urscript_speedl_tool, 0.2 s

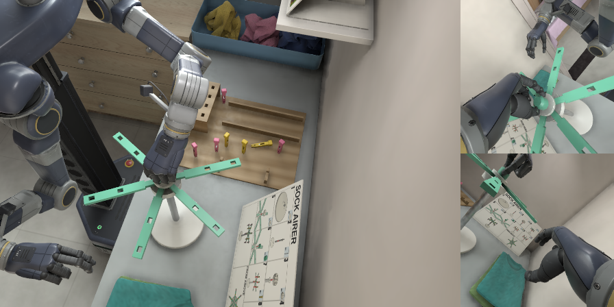R -331 845 188, 56 81 -17, 82 -57 0, 70, tips 15 4 125, 24 89 126, 6 89 125, -10 40 66, -21 39 60. L -141 763 395, 0 100 -1, 53 1 84, 6, tips 0 -32 125, 30 -60 126, 7 -45 70, -10 -41 62, -21 -41 56. Base. Camera 1893, 3 86 51, 100 -3 0

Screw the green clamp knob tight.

speedl(in_tool([0.000, 0.000, 0.000, 0.00, 0.00, 0.00]), a=5) # right
rq_move(67) # right
set_thumb([0.000, 0.000, 0.000]) # right
set_index([0.000, 0.000, 0.000]) # right
set_middle([0.000, 0.000, 0.000]) # right
set_ring([0.000, 0.000, 0.000]) # right
set_little([0.000, 0.000, 0.000]) # right
speedl(in_tool([0.000, 0.000, 0.000, 0.00, 0.00, 0.00]), a=5) # left
rq_move(235) # left
set_thumb([-0.045, 0.062, 0.006]) # left
set_index([0.042, -0.060, 0.015]) # left
set_middle([0.000, 0.000, 0.000]) # left
set_ring([0.000, 0.000, 0.000]) # left
set_little([0.000, 0.000, 0.000]) # left
set_base([0.000, 0.000, 0.00])
